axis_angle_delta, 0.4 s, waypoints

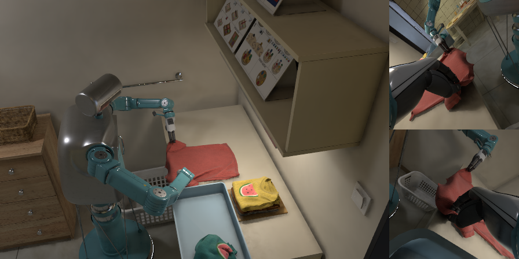R 439 -104 13, 1 11 -99, 7 99 11, 1, tips 16 42 122, 21 57 124, 4 59 123. L 434 233 57, 1 -14 -99, -7 99 -14, 0, tips 16 -43 122, 20 -58 124, 5 -58 124. Base. Camera 289 -1435 1378, 14 79 -60, 98 -19 -3

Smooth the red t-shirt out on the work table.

right position: -0.1 -0.1 -0.3; rotation: -0.85 0.52 0.06 0.3; gripper: 0.0; thumb: 0.1 0.7 -0.3; index: -0.1 -0.6 -0.2; middle: 0.0 -0.2 -0.1
left position: 0.0 -2.3 1.5; rotation: -1.00 -0.06 0.01 1.5; gripper: 0.0; thumb: 0.0 -0.9 -0.4; index: 0.0 0.8 -0.3; middle: 0.0 0.3 -0.1
